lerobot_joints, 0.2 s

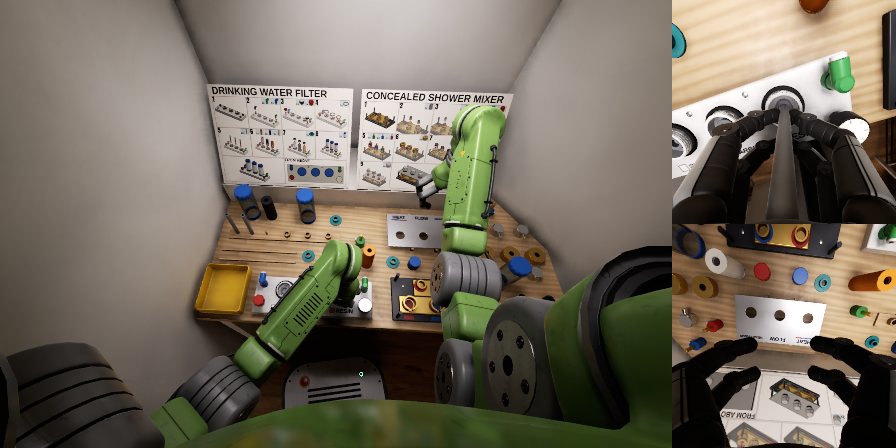R joints 18 -1 59 57 115 153 10, 510 -341 216, 0 0 -100, 4 100 0, 53, tips 19 -34 134, 18 34 133, -18 34 133, -18 -35 134. L joints -45 -32 65 59 143 112 -112, 324 -47 63, 0 -1 -100, -50 -87 1, 6, tips 18 11 147, 18 -11 146, -18 -6 145, -18 6 146. Torso joints 833. Base. Camera 99 -9 844, 51 -6 -86, -12 -99 0
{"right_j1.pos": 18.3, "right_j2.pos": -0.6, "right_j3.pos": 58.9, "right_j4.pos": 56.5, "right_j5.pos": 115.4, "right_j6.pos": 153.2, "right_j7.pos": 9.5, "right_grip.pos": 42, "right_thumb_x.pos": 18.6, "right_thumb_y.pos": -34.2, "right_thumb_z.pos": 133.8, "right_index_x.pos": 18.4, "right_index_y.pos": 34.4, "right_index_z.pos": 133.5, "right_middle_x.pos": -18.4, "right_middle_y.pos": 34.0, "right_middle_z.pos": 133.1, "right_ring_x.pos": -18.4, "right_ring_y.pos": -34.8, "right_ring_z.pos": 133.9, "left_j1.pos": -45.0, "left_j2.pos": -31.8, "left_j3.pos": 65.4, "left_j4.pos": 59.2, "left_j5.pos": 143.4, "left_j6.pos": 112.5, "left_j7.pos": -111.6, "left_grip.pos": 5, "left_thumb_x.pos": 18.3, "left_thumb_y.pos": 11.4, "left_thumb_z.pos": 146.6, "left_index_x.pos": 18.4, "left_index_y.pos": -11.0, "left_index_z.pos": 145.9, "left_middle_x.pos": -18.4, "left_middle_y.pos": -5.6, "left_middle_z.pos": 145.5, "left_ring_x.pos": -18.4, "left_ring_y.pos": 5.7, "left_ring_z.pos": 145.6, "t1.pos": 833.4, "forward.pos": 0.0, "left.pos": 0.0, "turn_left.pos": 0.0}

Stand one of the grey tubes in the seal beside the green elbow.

{"right_j1.pos": 18.3, "right_j2.pos": -0.7, "right_j3.pos": 58.9, "right_j4.pos": 56.6, "right_j5.pos": 115.3, "right_j6.pos": 153.3, "right_j7.pos": 9.5, "right_grip.pos": 42, "right_thumb_x.pos": 18.6, "right_thumb_y.pos": -34.1, "right_thumb_z.pos": 133.8, "right_index_x.pos": 18.4, "right_index_y.pos": 34.4, "right_index_z.pos": 133.4, "right_middle_x.pos": -18.4, "right_middle_y.pos": 34.0, "right_middle_z.pos": 133.2, "right_ring_x.pos": -18.4, "right_ring_y.pos": -34.5, "right_ring_z.pos": 133.9, "left_j1.pos": -44.8, "left_j2.pos": -31.9, "left_j3.pos": 65.3, "left_j4.pos": 59.0, "left_j5.pos": 143.2, "left_j6.pos": 112.5, "left_j7.pos": -111.8, "left_grip.pos": 0, "left_thumb_x.pos": 18.3, "left_thumb_y.pos": 2.1, "left_thumb_z.pos": 142.7, "left_index_x.pos": 18.4, "left_index_y.pos": 1.9, "left_index_z.pos": 140.4, "left_middle_x.pos": -18.4, "left_middle_y.pos": 5.3, "left_middle_z.pos": 140.2, "left_ring_x.pos": -18.4, "left_ring_y.pos": -5.1, "left_ring_z.pos": 140.3, "t1.pos": 833.4, "forward.pos": 0.0, "left.pos": 0.0, "turn_left.pos": 0.0}
